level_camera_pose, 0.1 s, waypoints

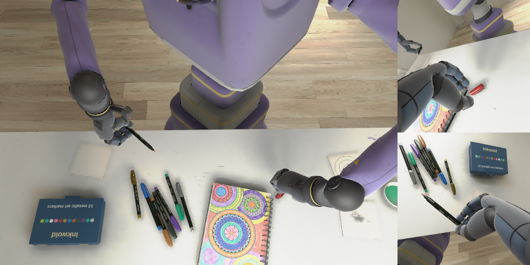R -191 722 422, 44 76 48, -51 65 -57, 5, tips 17 28 106, 26 49 106, 7 49 106. L 231 777 269, 7 100 -4, 78 -8 -62, 24, tips 17 -20 106, 26 -60 107, 7 -60 107. Camera 1588, 0 87 50, 100 0 0
R452681355544576548449565443005t500500500i500500500m500500500 L558694317507600496578492438024t500500500i500500500m500500500

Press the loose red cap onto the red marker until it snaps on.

R452681356543577547448564443000t501512496i500492496m500496498 L555693319500600500574500433024i500499500m500500499
